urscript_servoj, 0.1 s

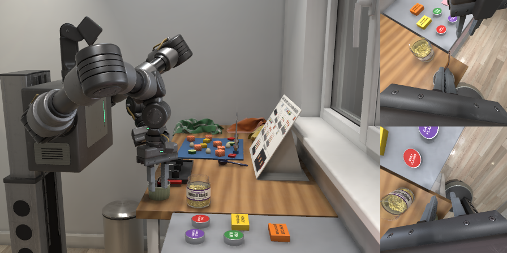R joints 125 41 -115 134 -72 18 45, 400 -268 103, 0 0 -100, -71 -71 0, 32. L joints 121 -8 -98 129 -60 -22 -19, 374 -118 131, 39 -48 -78, -89 -43 -19, 2. Torso joints 656. Base. Camera 613 -1344 511, -11 97 -21, 99 11 0
servoj([2.1822, 0.7205, -2.0001, 2.3468, -1.2508, 0.3167, 0.7940]) # right
rq_move(180) # right
servoj([2.1134, -0.1340, -1.7106, 2.2493, -1.0409, -0.3841, -0.3369]) # left
rq_move(251) # left
set_torso([0.656])
set_base([0.000, 0.000, 0.0000])

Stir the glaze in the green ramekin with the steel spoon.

rq_move(255) # left
set_base([0.000, 0.000, 0.0003])
